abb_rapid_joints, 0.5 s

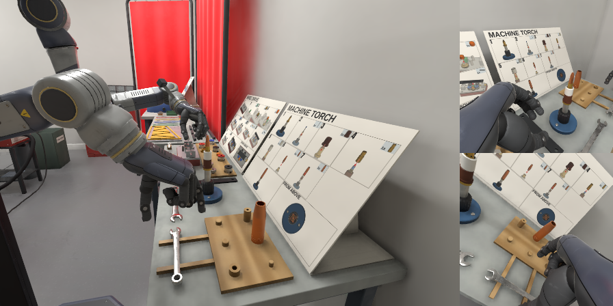R joints 33 -8 -17 113 10 -68 -19, 422 -246 98, 4 1 -100, 100 3 4, 57, tips 15 -3 124, 15 96 126, 7 43 74, -10 40 66, -21 39 59. L joints 16 13 0 88 59 -82 -27, 479 111 151, -12 -66 -74, -90 39 -20, 25, tips 15 -27 124, 23 -67 126, 6 -67 126, -10 -40 66, -21 -40 59. Torso joints 754. Base. Camera 432 -605 328, 23 92 -32, 97 -23 4
T_ROB_R: MoveAbsJ [33.0,-7.6,-17.1,113.1,10.2,-68.4,-18.8], vmax, fine, tool0;
T_ROB_R: g_MoveTo 57.3;
T_ROB_R: Set_thumb [15.0,-2.5,124.3];
T_ROB_R: Set_index [14.7,96.1,125.7];
T_ROB_R: Set_middle [6.7,43.5,74.1];
T_ROB_R: Set_ring [-9.6,40.4,66.1];
T_ROB_R: Set_little [-21.0,39.5,59.3];
T_ROB_L: MoveAbsJ [15.8,13.1,-0.4,87.8,59.2,-82.5,-26.8], vmax, fine, tool0;
T_ROB_L: g_MoveTo 25.2;
T_ROB_L: Set_thumb [14.6,-26.8,124.5];
T_ROB_L: Set_index [23.4,-66.7,125.6];
T_ROB_L: Set_middle [5.8,-67.4,125.7];
T_ROB_L: Set_ring [-10.2,-40.4,65.8];
T_ROB_L: Set_little [-21.4,-39.5,59.3];
Set_torso [754.4];
Set_base [0.0,0.0,0.0];

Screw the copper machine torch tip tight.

T_ROB_R: MoveAbsJ [33.5,-10.6,-15.5,108.2,11.2,-60.3,-21.9], vmax, fine, tool0;
T_ROB_R: g_MoveTo 65.4;
T_ROB_R: Set_thumb [14.9,-8.0,124.3];
T_ROB_R: Set_index [14.7,102.9,124.6];
T_ROB_R: Set_middle [6.7,43.4,74.2];
T_ROB_R: Set_ring [-9.6,40.4,66.2];
T_ROB_R: Set_little [-20.8,39.5,59.3];
T_ROB_L: Set_thumb [14.3,-26.2,124.5];
T_ROB_L: Set_ring [-10.3,-40.4,65.8];
T_ROB_L: Set_little [-21.1,-39.6,59.3];
